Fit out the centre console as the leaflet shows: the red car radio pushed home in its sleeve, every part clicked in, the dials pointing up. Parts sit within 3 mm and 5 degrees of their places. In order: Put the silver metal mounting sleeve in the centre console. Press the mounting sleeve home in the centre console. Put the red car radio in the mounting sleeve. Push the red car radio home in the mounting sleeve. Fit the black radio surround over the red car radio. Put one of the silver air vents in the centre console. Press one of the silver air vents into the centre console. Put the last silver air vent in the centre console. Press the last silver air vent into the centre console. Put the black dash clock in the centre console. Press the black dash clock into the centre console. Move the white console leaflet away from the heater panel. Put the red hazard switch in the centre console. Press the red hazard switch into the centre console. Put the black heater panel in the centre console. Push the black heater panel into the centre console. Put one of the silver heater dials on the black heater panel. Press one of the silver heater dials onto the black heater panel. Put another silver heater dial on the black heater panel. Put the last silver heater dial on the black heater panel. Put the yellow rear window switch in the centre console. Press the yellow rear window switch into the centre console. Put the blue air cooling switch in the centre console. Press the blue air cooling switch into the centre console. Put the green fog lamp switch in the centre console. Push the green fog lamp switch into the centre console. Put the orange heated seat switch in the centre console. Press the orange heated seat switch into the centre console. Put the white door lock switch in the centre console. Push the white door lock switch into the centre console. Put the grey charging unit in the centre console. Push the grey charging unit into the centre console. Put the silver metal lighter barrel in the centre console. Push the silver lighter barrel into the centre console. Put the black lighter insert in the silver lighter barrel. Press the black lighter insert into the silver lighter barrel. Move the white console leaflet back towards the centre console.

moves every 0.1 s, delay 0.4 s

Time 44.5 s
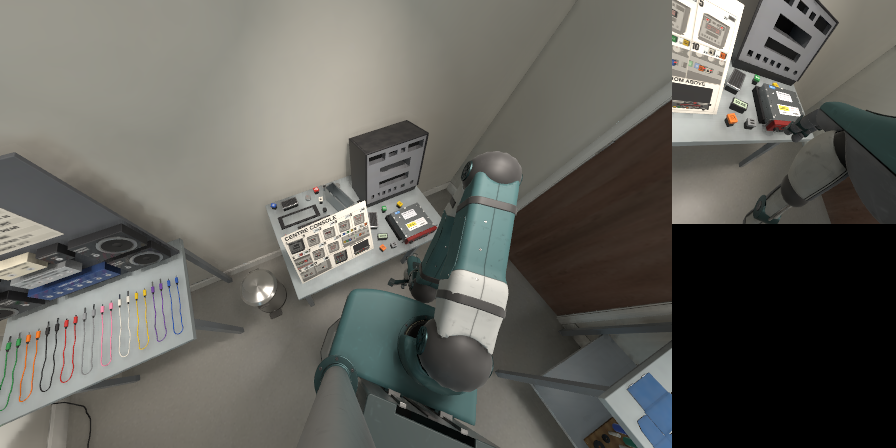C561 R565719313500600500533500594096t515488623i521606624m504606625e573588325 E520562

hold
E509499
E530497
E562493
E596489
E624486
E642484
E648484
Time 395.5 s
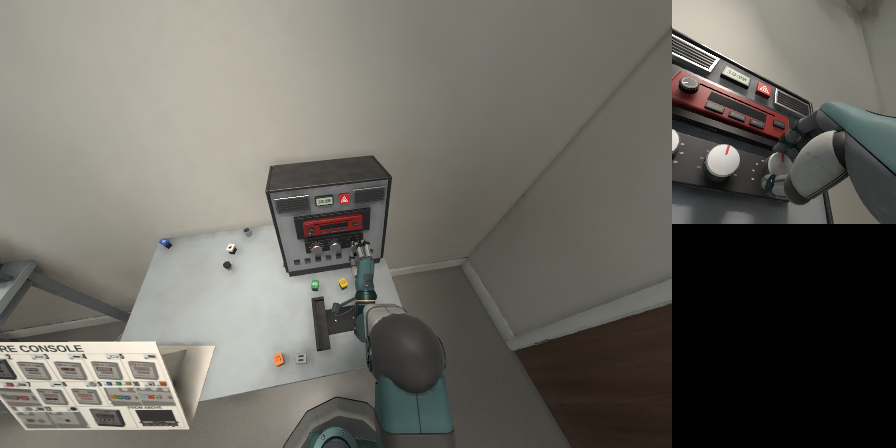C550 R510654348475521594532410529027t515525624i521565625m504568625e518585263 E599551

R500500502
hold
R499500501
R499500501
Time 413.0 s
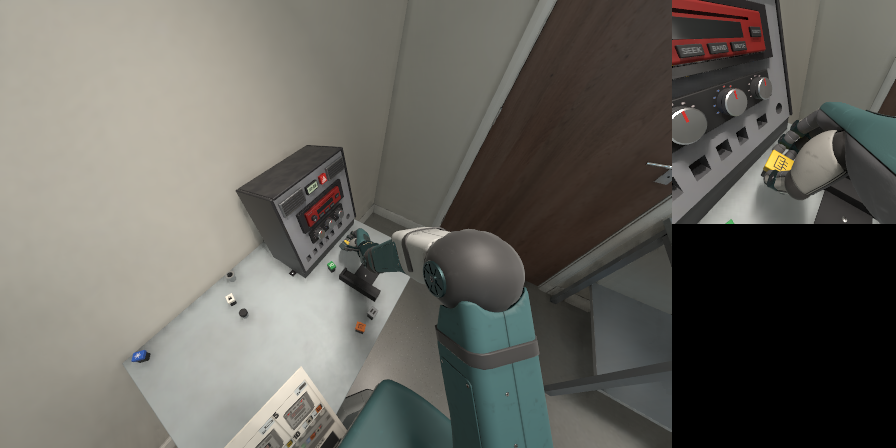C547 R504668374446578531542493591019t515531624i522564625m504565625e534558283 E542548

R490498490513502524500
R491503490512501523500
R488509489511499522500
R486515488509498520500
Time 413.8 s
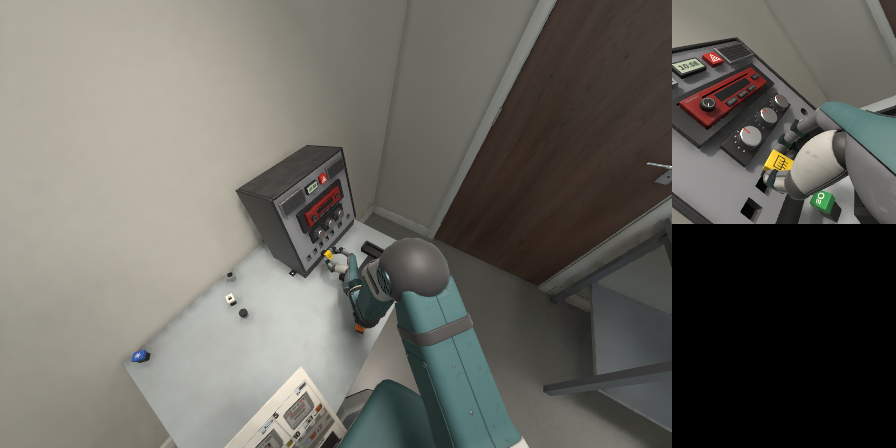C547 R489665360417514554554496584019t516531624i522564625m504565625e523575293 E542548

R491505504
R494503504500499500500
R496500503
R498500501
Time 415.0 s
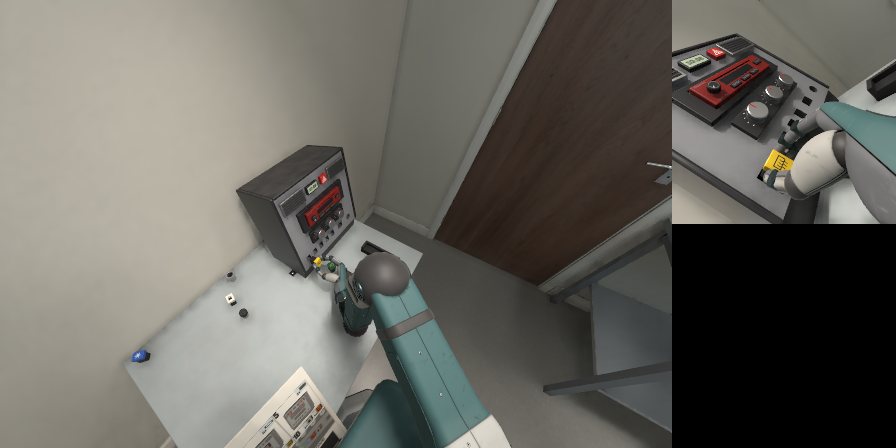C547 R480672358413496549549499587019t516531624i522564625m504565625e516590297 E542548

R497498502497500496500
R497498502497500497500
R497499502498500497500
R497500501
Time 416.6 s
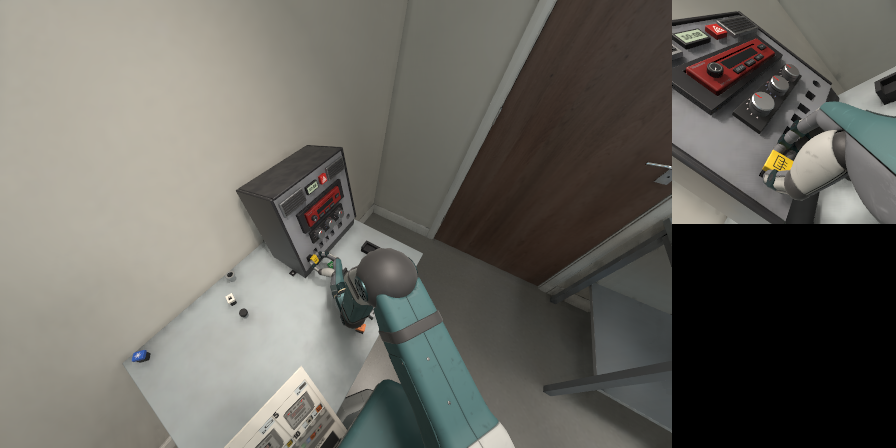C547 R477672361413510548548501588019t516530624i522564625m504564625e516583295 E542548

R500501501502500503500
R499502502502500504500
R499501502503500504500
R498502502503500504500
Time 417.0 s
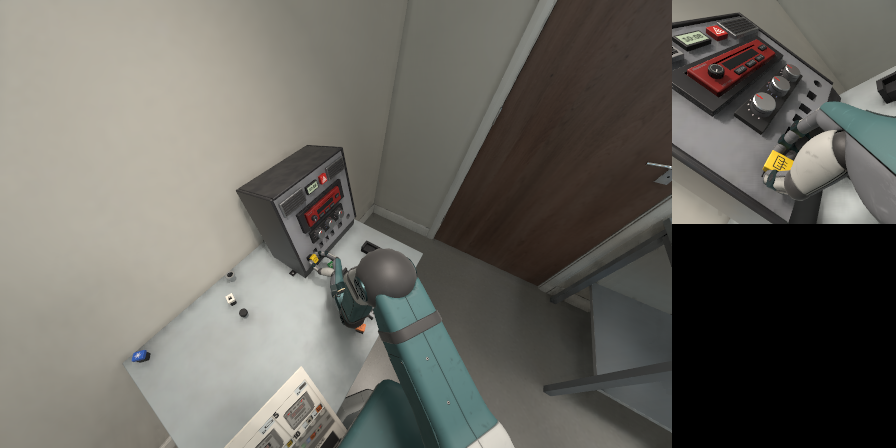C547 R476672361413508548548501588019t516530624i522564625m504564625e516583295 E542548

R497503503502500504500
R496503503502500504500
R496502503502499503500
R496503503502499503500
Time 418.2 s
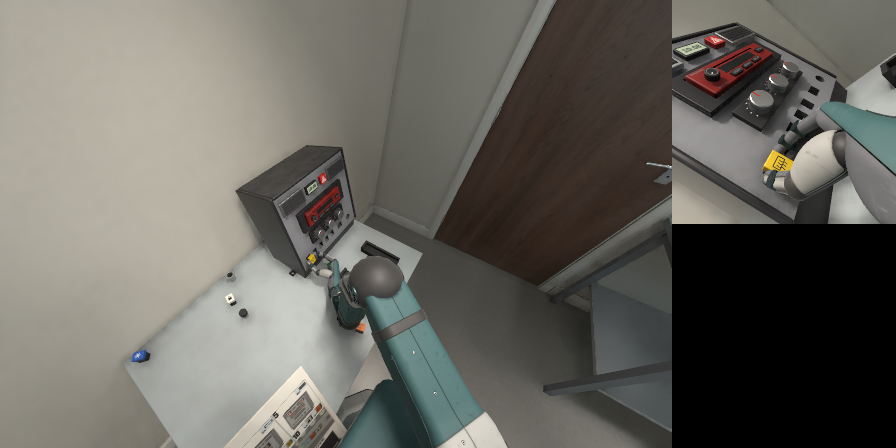C547 R474674363412494547547501588019t516530624i521563625m504563624e513593298 E542548

Rt500497500i500504500m500505501
Rt500494500i500508500m500508501
R498501501500500500500t499494500m500511502
Rt499496500i500504500m499512503
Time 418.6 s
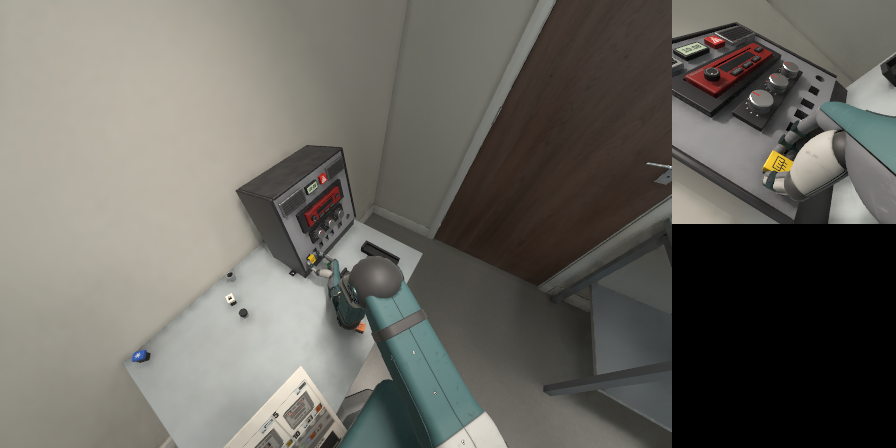C547 R474674363412494547547501588021t516528624i521564625m504563624e513593298 E542548

Rt499499500m499513504
R502499499m499513504
R507497495500501500500m499513504
R511496492m499510503
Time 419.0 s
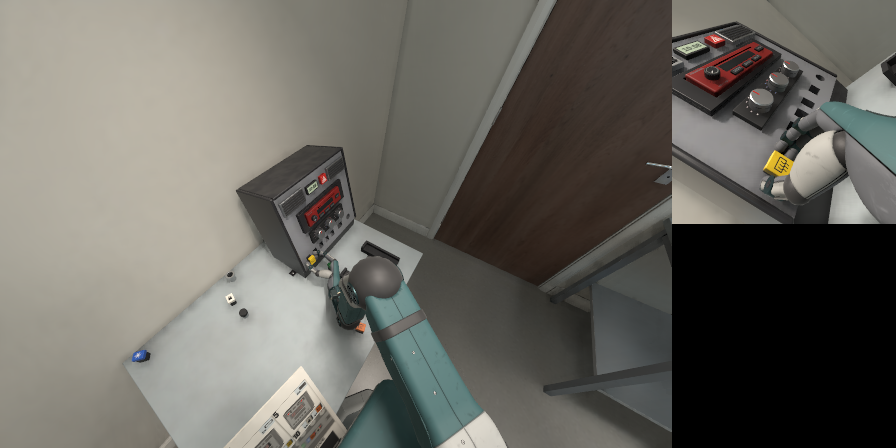C547 R474674363412494547547501588032t516522624i522571625m505566622e513593298 E542548

R513495489500501500500m500499500
R511496491500501500500m501493499
Rm501492499
Rm500495499
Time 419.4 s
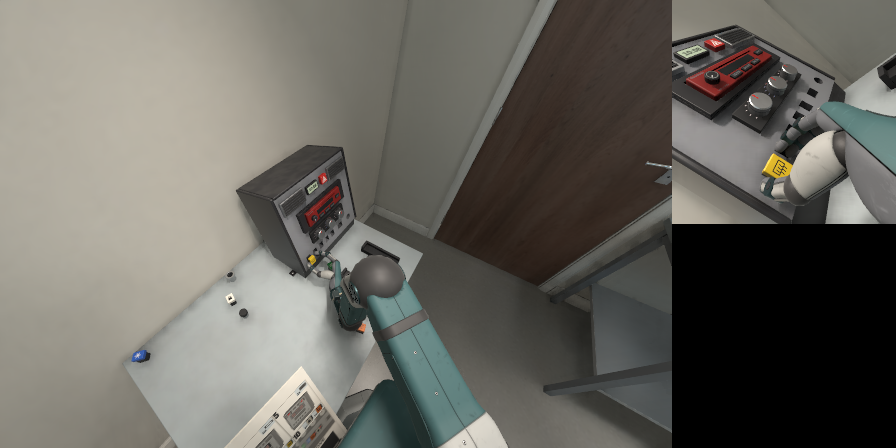C547 R476673361412494548548501588039t515522624i521572625m504579626e514592297 E542548

R500500500
hold
R499499499t500505500i500496500m500495500
R498498497
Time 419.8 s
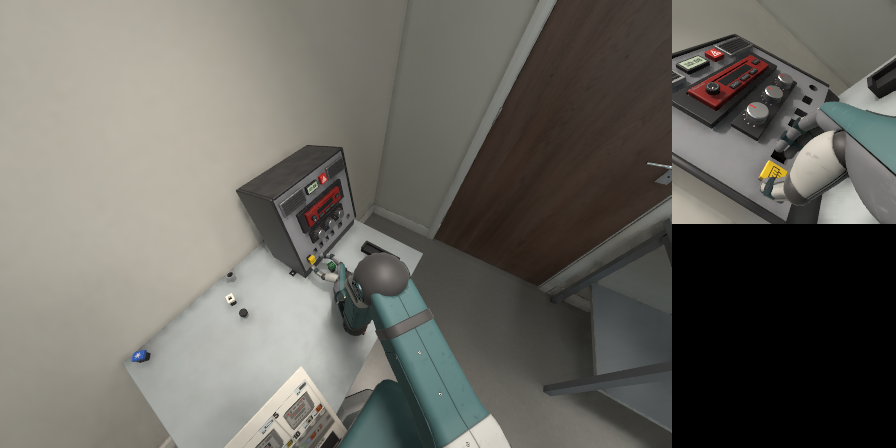C547 R480672359413494549549501587036t515522624i521572625m504573626e516590297 E542548

R496496496500499500500i500496500m500495500
R496496496t500504500i500496500m500495500
R495497498500499500500t500504500i500496500m500495500
R494500501t500504500i500496500m500495500
R493501504500499500500t500504500i500496500m500495500
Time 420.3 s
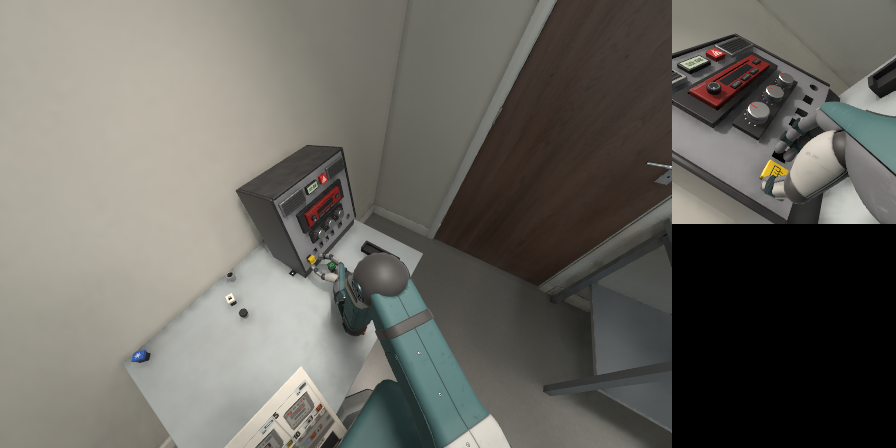C547 R479672358413494549549501587029t515525624i521569625m504569625e515590297 E542548

R493502505t500504500i500496500m500495500
R493502505500499500500t500504500i500495500m500495500
R494502504t500505500i500495500
R494502504t500503500i500498500m500501500
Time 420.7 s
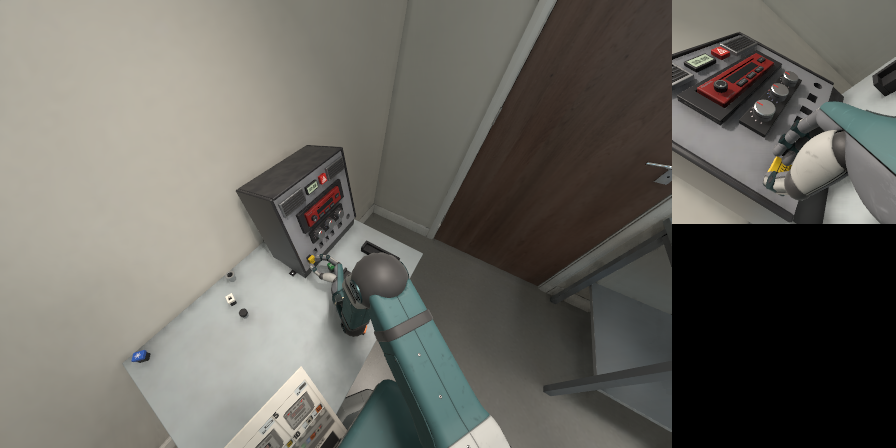C547 R477671357412494547547501588019t515529624i521564625m504563625e514589296 E542548

R494503504t500505498i499497499m500499500
R493503504500499500500t501512496i499493497m500497500
R493503503t501517493i499489495m500496500
R493503503t501515494i500490496m500498501
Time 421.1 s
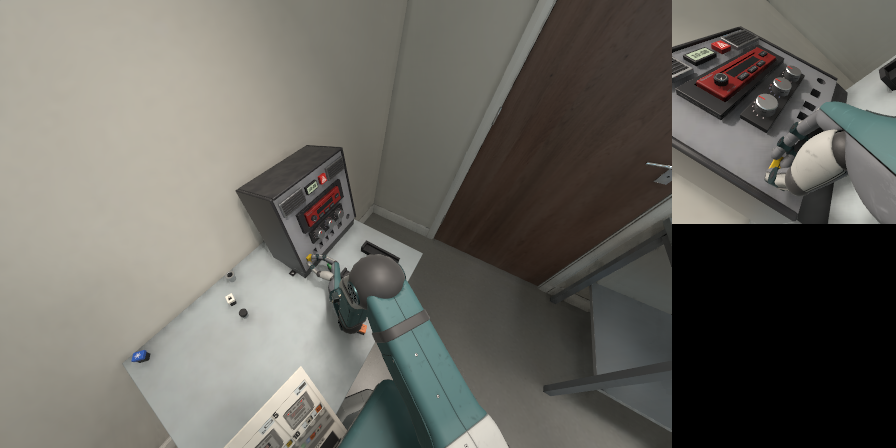C547 R474671359412494546546501589008t516534624i521559625m504556624e513590297 E542548

Rm500500502
hold
hold
R501500497t501510496i499493497m500501502
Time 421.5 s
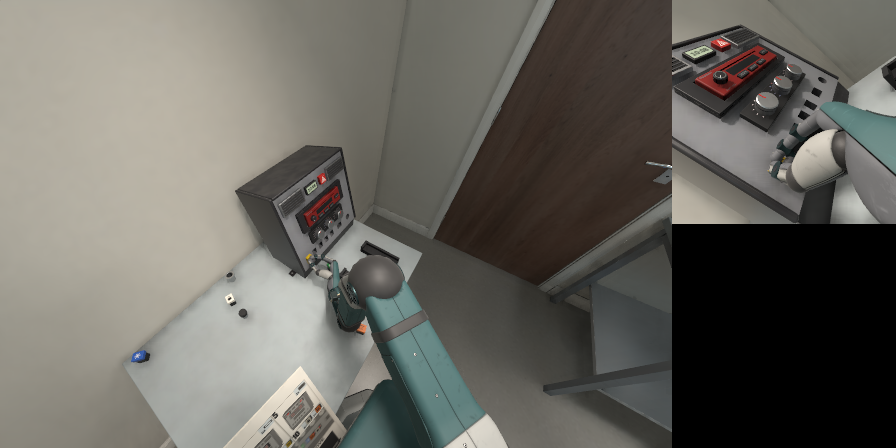C547 R473672360411494546546500589000t516543622i521553623m505550621e513591297 E542548

R508496492499501500500t501502499i499500500m500507504
R514489491498502498500t500487502i500512502m500512503
R516480491496502495500t499477503i501519502m499522503
R513470493492502490500t499477502i500518501m499517501
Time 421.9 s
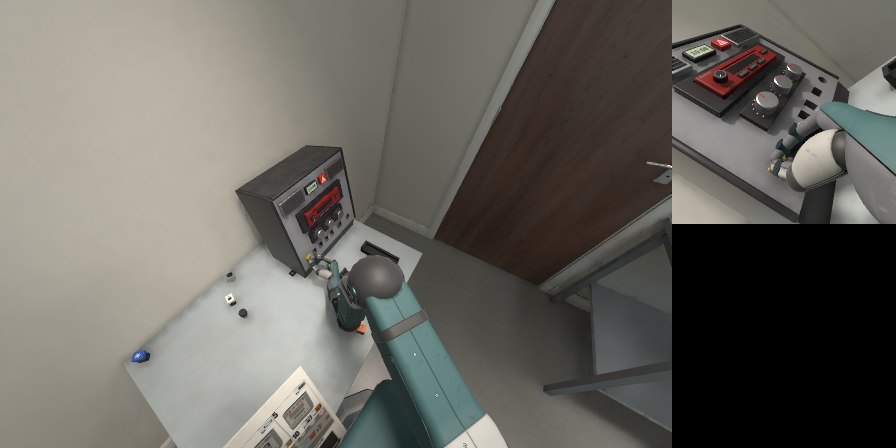C547 R473672360411494546546500589000t516544621i522553623m505549621e512591297 E542548

R510461496489501485500t499486501m500512500
R506452495487499481500
R503447493486497479500m500502500
R503445490486496478500
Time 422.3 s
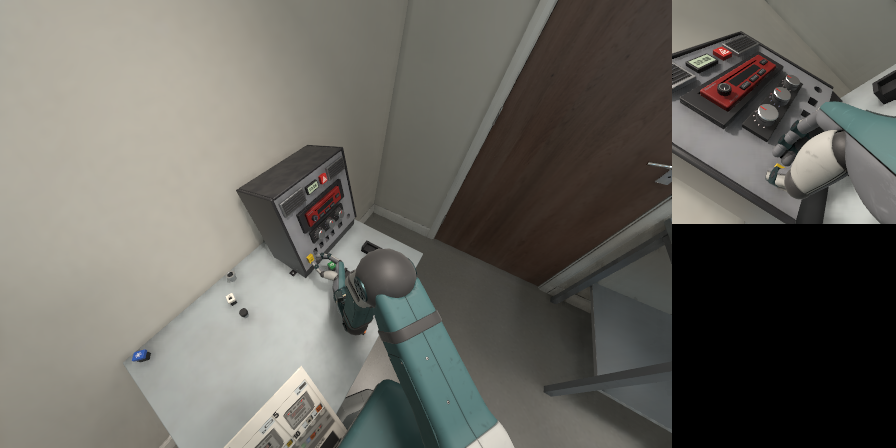C547 R479666357413501548549502587022t515529624i522567625m504566625e516583295 E542548

R506446488486495477500
R512449487485494477500
R517452485485493477500
R521453482484493478500
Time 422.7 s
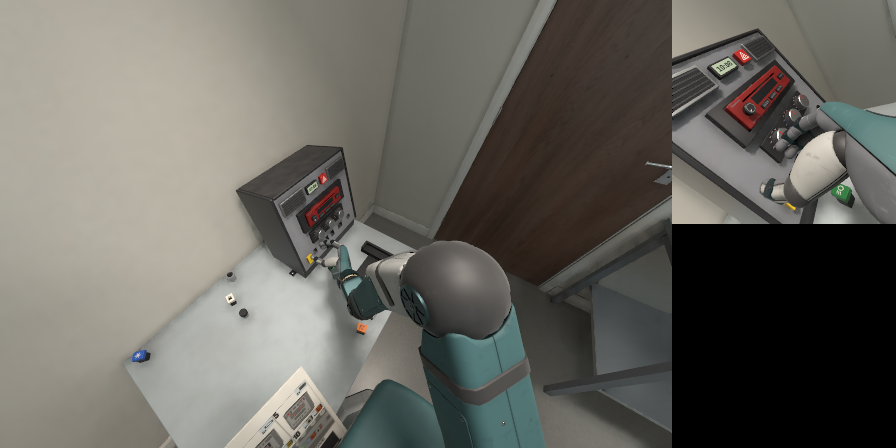C547 R482647354417534544548505588039t515520624i521574625m504574625e525554276 E542548

R523455481484493480500
R516472487489496488500
R506490495495498495500
hold
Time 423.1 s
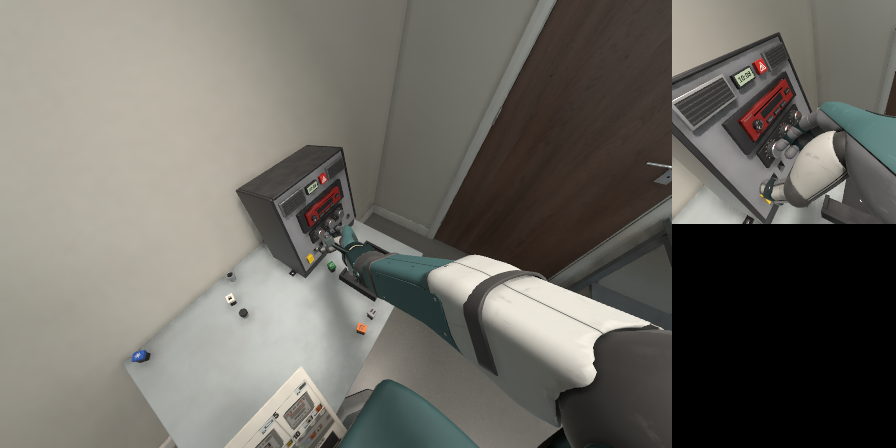C547 R488627348430566527542508590039t515520624i521574625m504574625e538536248 E542548

hold
hold
hold
R500501501
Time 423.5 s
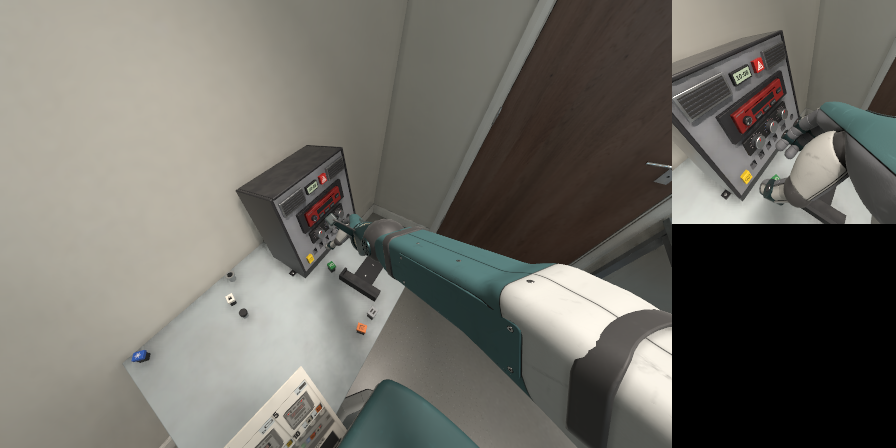C547 R494618343440579514539514591039t515520624i521574625m504574625e544533235 E542548

hold
hold
hold
B500500505
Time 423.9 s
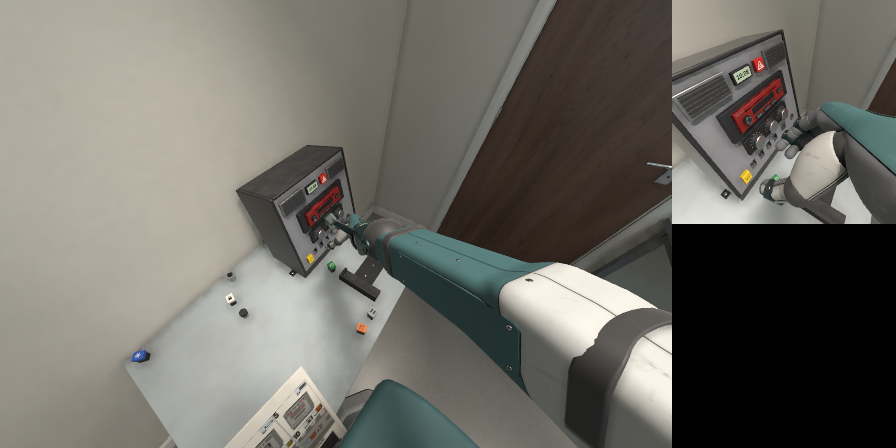C547 R494618343440579514539514591039t515520624i521574625m504574625e544533235 E542548

B500500518
R499500500 B501500536
B501500552
R499500500 B501500561
B501500564
B501500560
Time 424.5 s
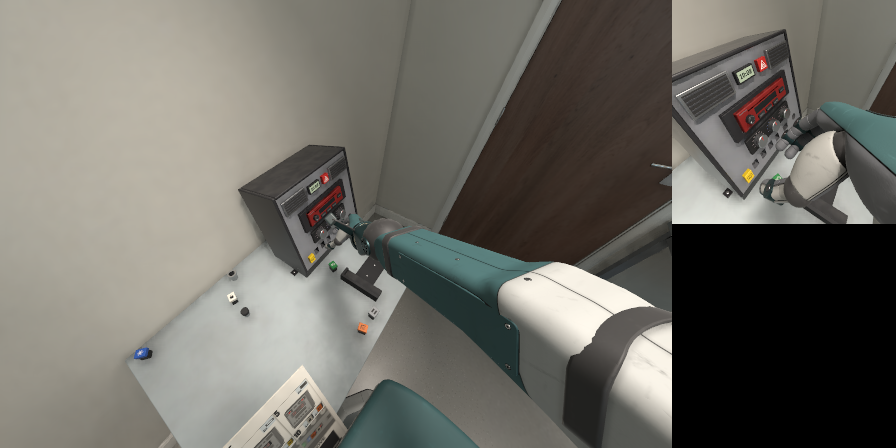C547 R494618343440579514539514591039t515520624i521574625m504574625e543533235 E542548

B501500548
B501500531
R501500500 B500500513
R502500500 B500500503
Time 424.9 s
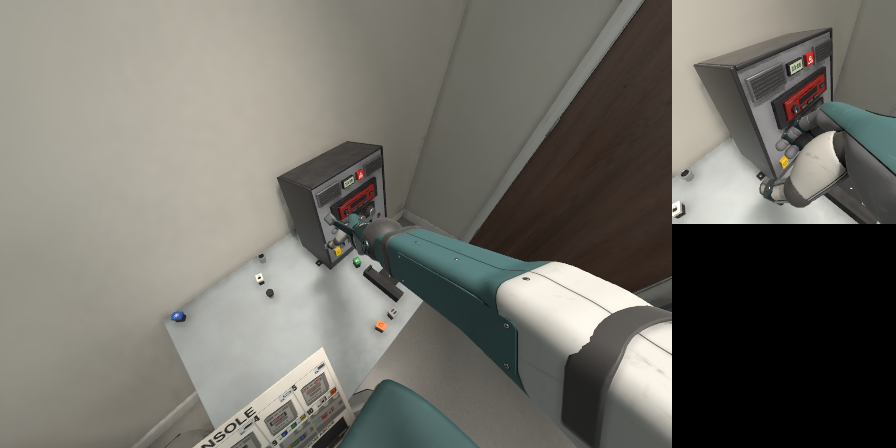C547 R494618343440579514539514591039t515520624i521574625m504574625e544533235 E542548

B500500501
B500500503
B500500506
B500500508
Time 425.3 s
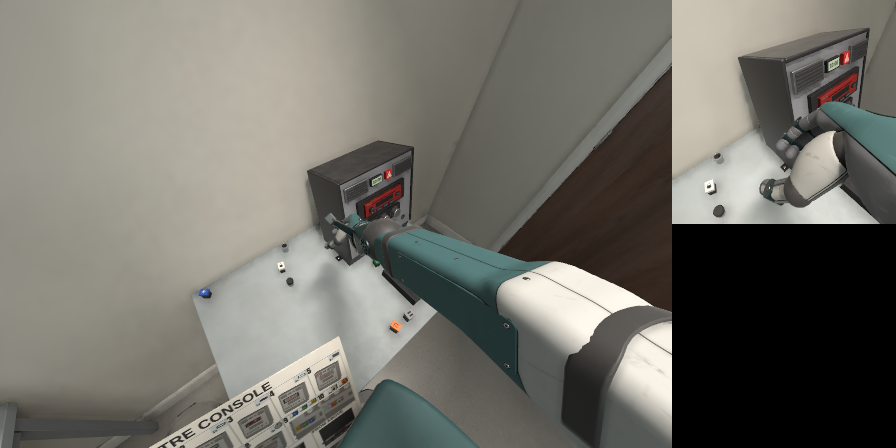C547 R494618343440579514539514591039t515520624i521574625m504574625e543533235 E542548

B500500510
R500500500 B500500511
B500500512
B501500513
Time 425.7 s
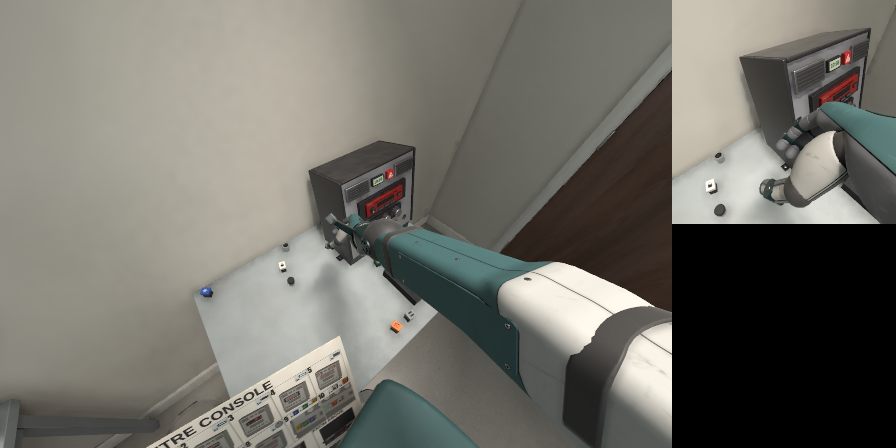C547 R494618343440579514539514591039t515520624i521574625m504574625e544533235 E542548

B501500515
B500500516
B500500516
B500500517
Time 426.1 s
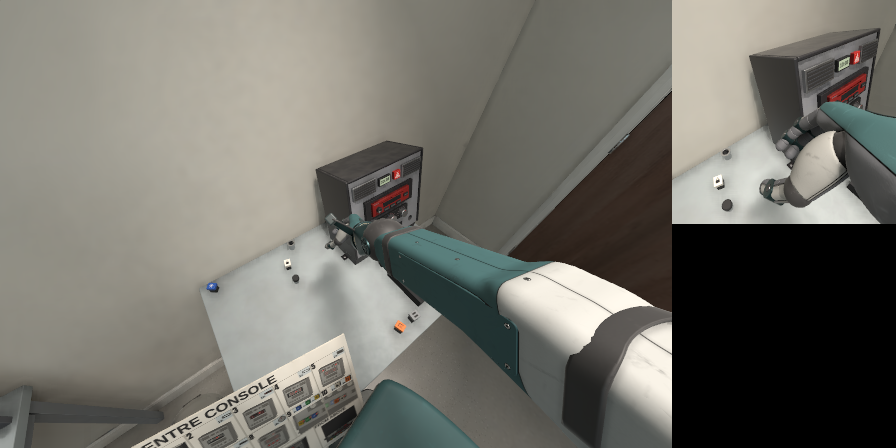C547 R494618343440579514539514591039t515520624i521574625m504574625e544533235 E542548

B500500518
B500500518
B501500518
B501500518
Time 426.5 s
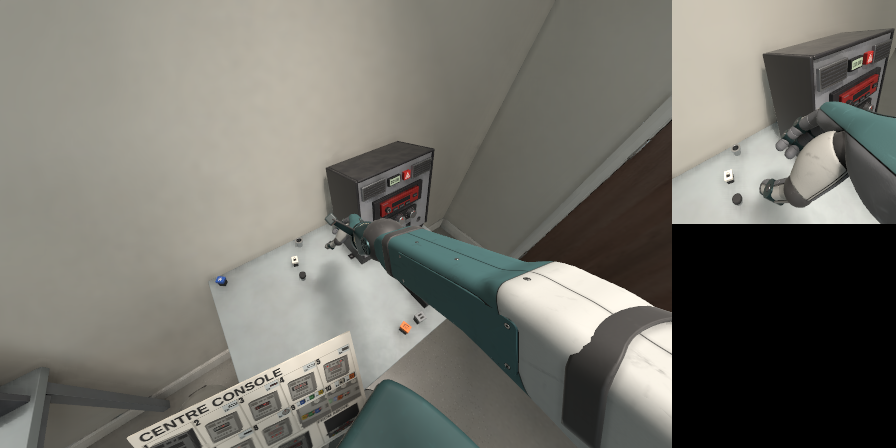C547 R494618343440579514539514591039t515520624i521574625m504574625e544533235 E542548

B500500518
B500500517
B500500517
B501500516
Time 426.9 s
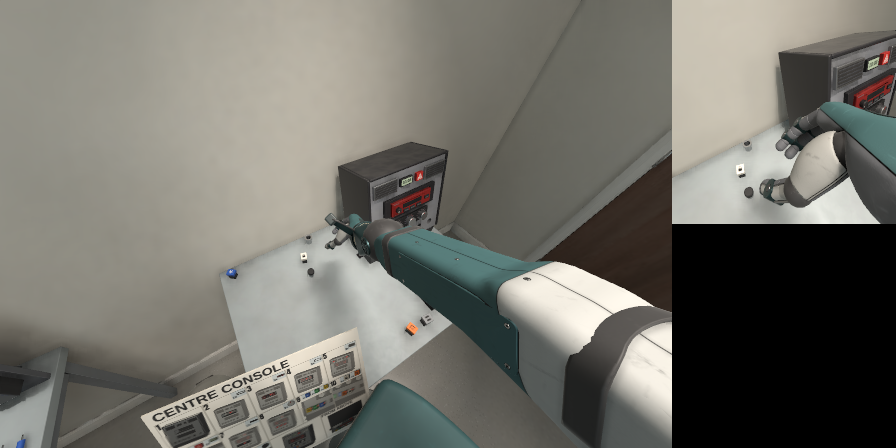C547 R494618343440579514539514591039t515520624i521574625m504574625e544533235 E542548

B501500515
B500500514
B500500513
B500500512
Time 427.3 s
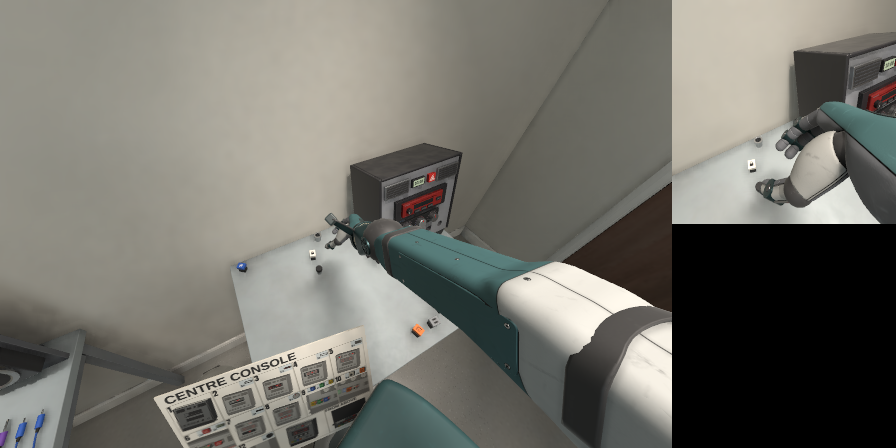C547 R494618343440579514539514591039t515520624i521574625m504574625e544533235 E542548

B500500511
B500500509
B500500508
B500500506
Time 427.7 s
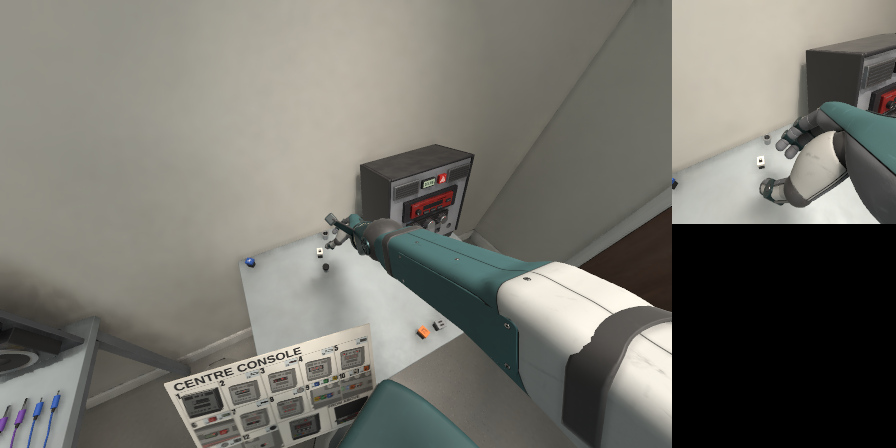C547 R494618343440579514539514591039t515520624i521574625m504574625e544533235 E542548

B500500504
B500500502
hold
hold
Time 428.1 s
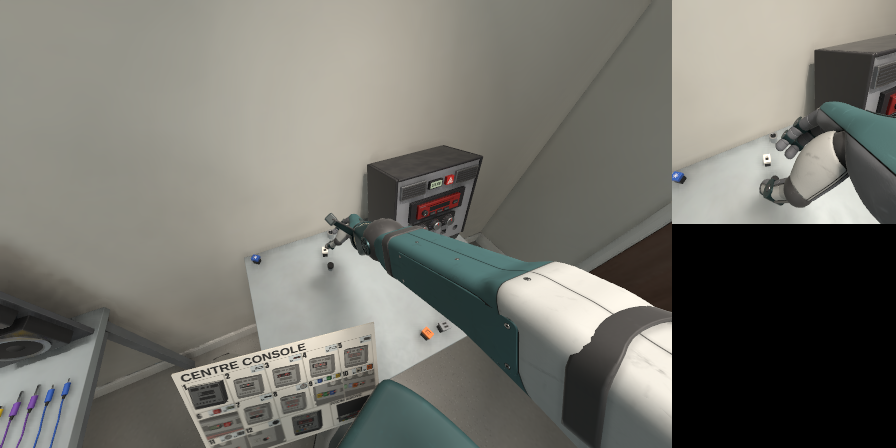C547 R494618343440579514539514591039t515520624i521574625m504574625e544533235 E542548

B500500501
B500500502
B500500502
B500500503
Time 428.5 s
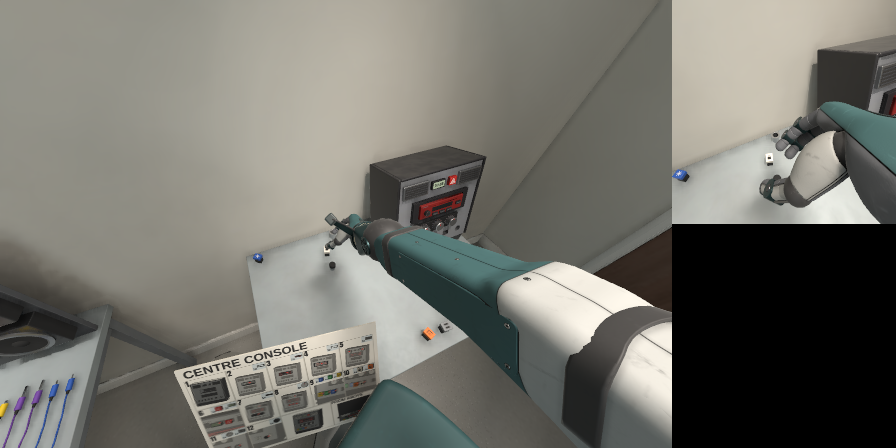C547 R494618343440579514539514591039t515520624i521574625m504574625e544533235 E542548

B500500504
B501500504
B501500504
B500500505
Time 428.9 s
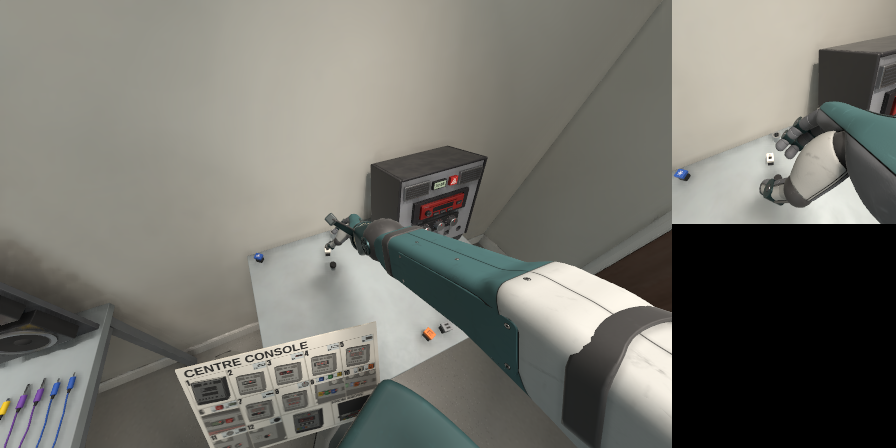C547 R494618343440579514539514591039t515520624i521574625m504574625e544533235 E542548

B500500506
B500500507
B500500507
B500500507
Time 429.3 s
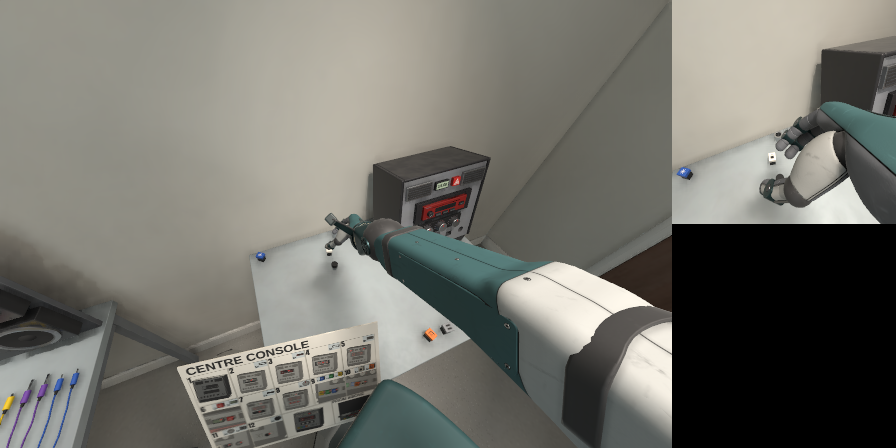C547 R494618343440579514539514591039t515520624i521574625m504574625e543533235 E542548

B500500507
B500500508
B500500508
B500500508
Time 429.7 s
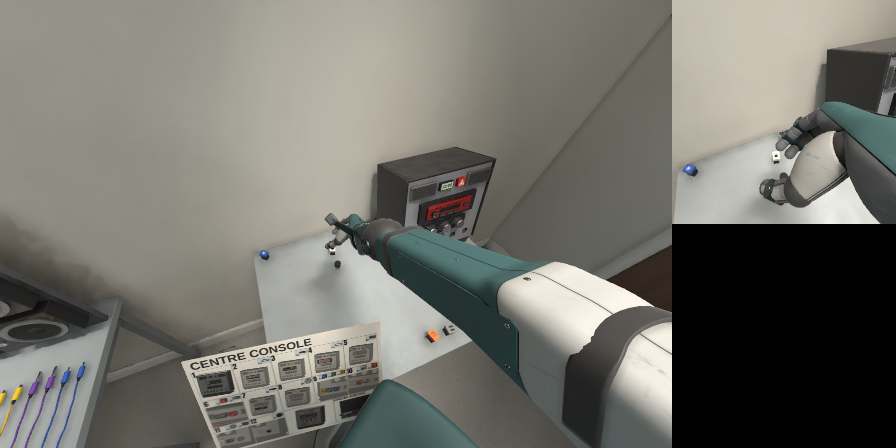C547 R494618343440579514539514591039t515520624i521574625m504574625e544533235 E542548

B500500509
B500500509
B500500509
B500500509
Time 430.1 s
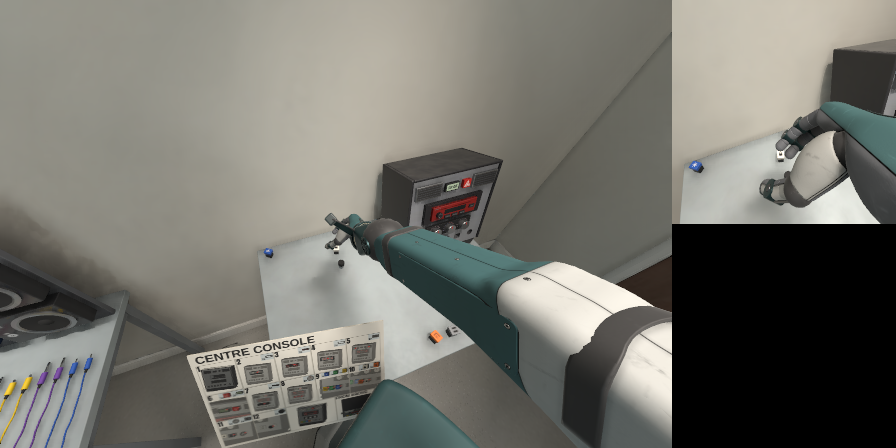C547 R494618343440579514539514591039t515520624i521574625m504574625e544533235 E542548

B500500498
hold
hold
hold
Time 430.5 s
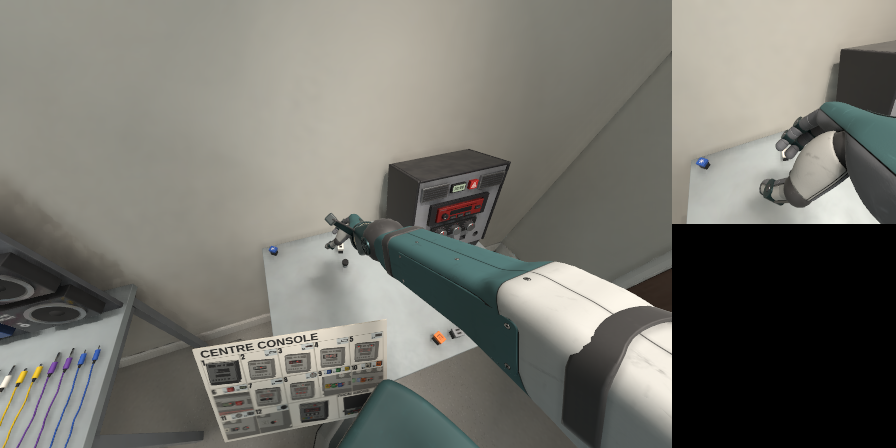C547 R494618343440579514539514591039t515520624i521574625m504574625e544533235 E542548

hold
hold
hold
hold
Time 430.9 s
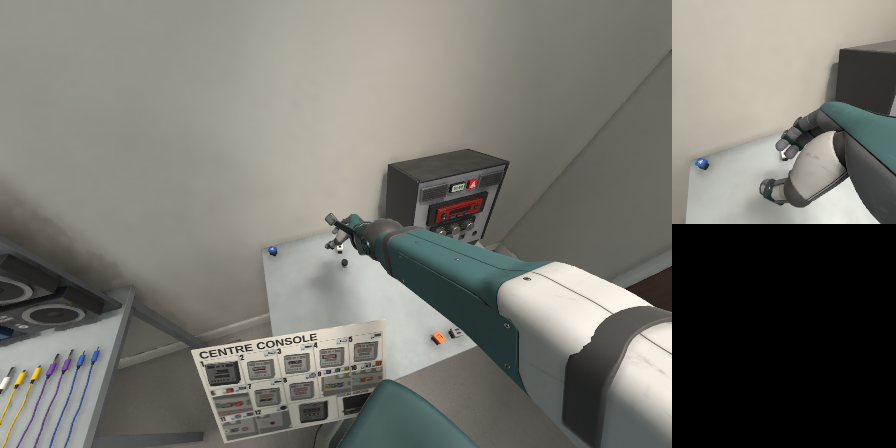C547 R494618343440579514539514591039t515520624i521574625m504574625e543533235 E542548

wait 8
B500500497
B500500493
B500500490
B500500492
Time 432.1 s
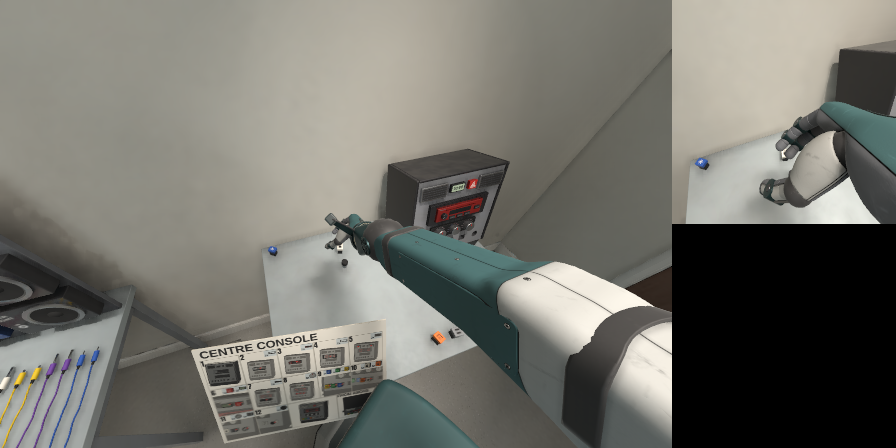C547 R494618343440579514539514591039t515520624i521574625m504574625e544533235 E542548

R500499500 B500500502
R499495500e500495500
R498488499e500488500
R499481499e500481500
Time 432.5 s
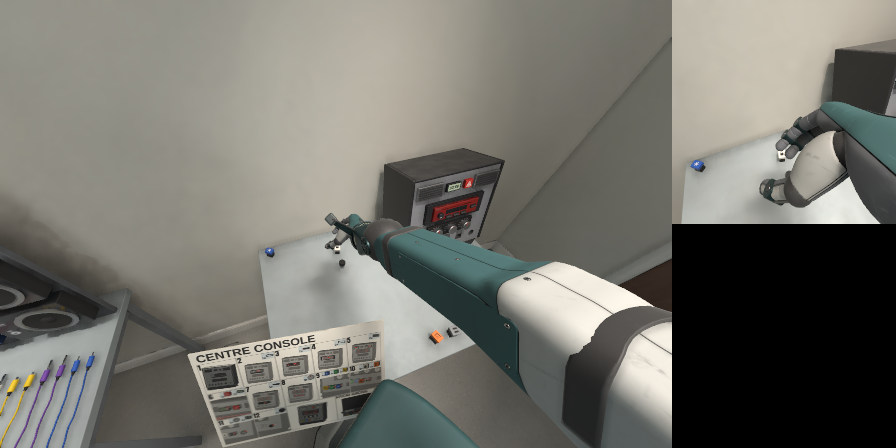C547 R494618343440579514539514591039t515520624i521574625m504574625e543533235 E542548

R501476500e501478499
R501473500e501478498
R501475500e501479498
R501478500e500479500
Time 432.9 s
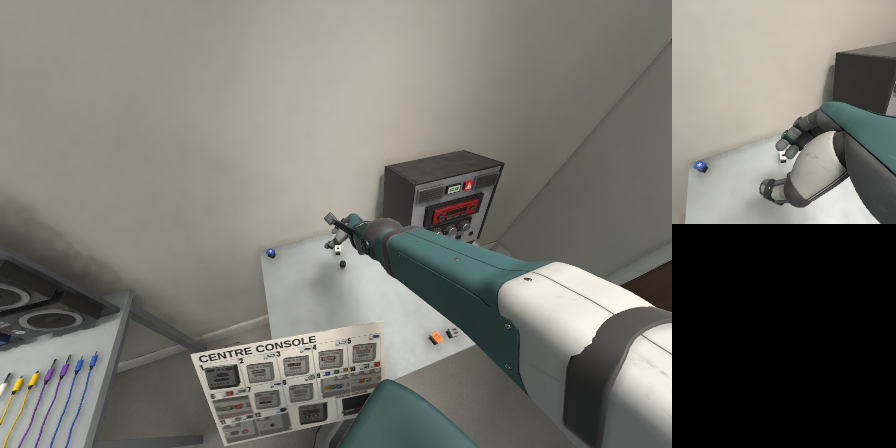C547 R494618343440579514539514591039t515520624i521574625m504574625e544534235 E542548

R501479501e500479501
R500479500e500479500
R500480500e500479500
R500479500e500479500
